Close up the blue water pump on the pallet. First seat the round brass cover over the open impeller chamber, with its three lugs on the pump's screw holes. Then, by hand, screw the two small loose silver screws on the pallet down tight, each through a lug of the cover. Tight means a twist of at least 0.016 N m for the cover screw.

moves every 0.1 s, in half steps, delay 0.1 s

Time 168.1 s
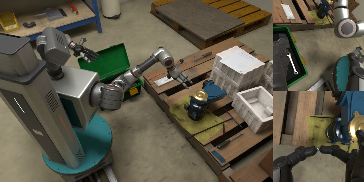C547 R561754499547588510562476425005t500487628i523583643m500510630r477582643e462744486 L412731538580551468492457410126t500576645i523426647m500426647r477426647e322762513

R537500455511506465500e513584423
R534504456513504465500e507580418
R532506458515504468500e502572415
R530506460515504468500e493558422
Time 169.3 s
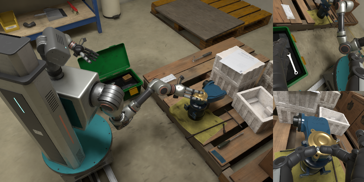C547 R579757477592532521532466412005t500487628i523583643m500510630r477582643e457780439 L412731538580551468492457410126t500576645i523426647m500426647r477426647e322762513

Re496504483
R500500500500500498500
hold
hold
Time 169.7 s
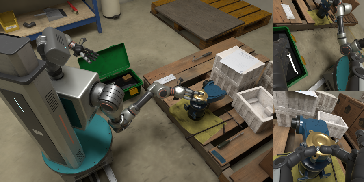C547 R579757477593529521531466411005t500487628i523583643m500510630r477582643e457780437 L412731538580551468492457410126t500576645i523426647m500426647r477426647e322762513

R502506498
R505514497
R505516497
R502514498
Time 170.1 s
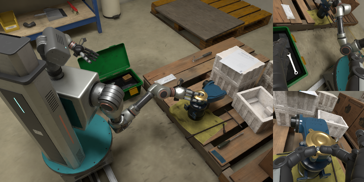C547 R580759476593529521531466411005t500487628i523583643m500510630r477582643e457780436 L412731538580551468492457410126t500576645i523426647m500426647r477426647e322762513

R500510500
R500506500
R500504500
hold
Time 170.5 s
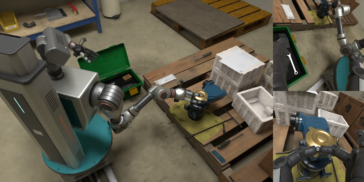C547 R580761476593529521531466411005t500487628i523583643m500510630r477582643e456780435 L412731538580551468492457410126t500576645i523426647m500426647r477426647e322762513

R500502502
hold
R500500500
hold
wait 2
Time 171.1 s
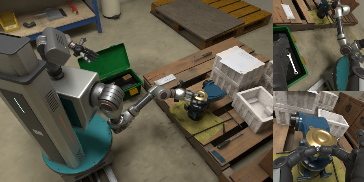C547 R580761476593529521531466411005t500487628i523583643m500510630r477582643e456780436 L412731538580551468492457410126t500576645i523426647m500426647r477426647e322762513

hold
R498500500
R498502500
hold
R500502500
R500502500
R500504500
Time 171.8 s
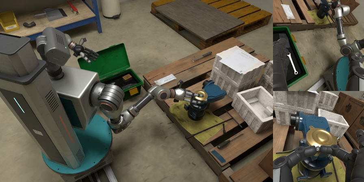C547 R580762476593529521531466411005t500487628i523583643m500510630r477582643e455780435 L412731538580551468492457410126t500576645i523426647m500426647r477426647e322762513

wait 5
R500502500
hold
R500502500
Rt500502499m500496498r500501500
Rt500501500i500502499m500497499r500504499
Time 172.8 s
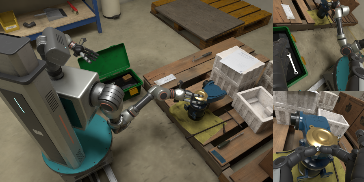C547 R580762476593529521531466411005t500487628i523583643m500510630r477582643e455780435 L412731538580551468492457410126t500576645i523426647m500426647r477426647e322762513

Ri500505497r500505498
R500502500i500506497r500505497
Rm500496498
Rt500502500i500501499
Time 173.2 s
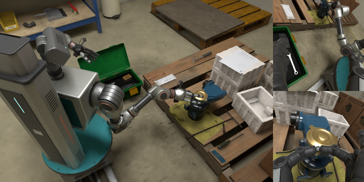C547 R580762476593529521531466411005t500487628i523587640m500510631r477587641e455780435 L412731538580551468492457410126t500576645i523426647m500426647r477426647e322762513

R500502500i500498501m500495498r500499500
Rt500502499i500497502m500495497r500497502
R500504502i500496502m500494497r500496502
Ri500496502r500496502
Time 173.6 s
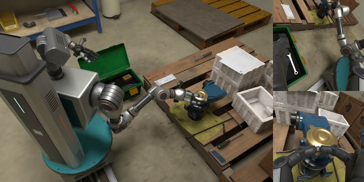C547 R580762476593529521531466411005t500487628i523587641m500510631r477586641e455780435 L412731538580551468492457410126t500576645i523426647m500426647r477426647e322762513

R500502500r500497502
hold
hold
hold
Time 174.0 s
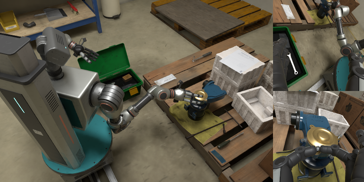C547 R579763476593529521531466411005t500487628i523583642m500509631r477583643e455780435 L412731538580551468492457410126t500576645i523426647m500426647r477426647e322762513

R500504500
hold
R500504502
hold
hold
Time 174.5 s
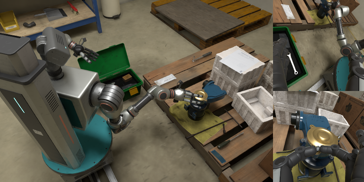C547 R579763476593529521531466411005t500487628i523583642m500510631r477583643e454780436 L412731538580551468492457410126t500576645i523426647m500426647r477426647e322762513

hold
R500504500e506504487
Re509506479
R500504502e511506481
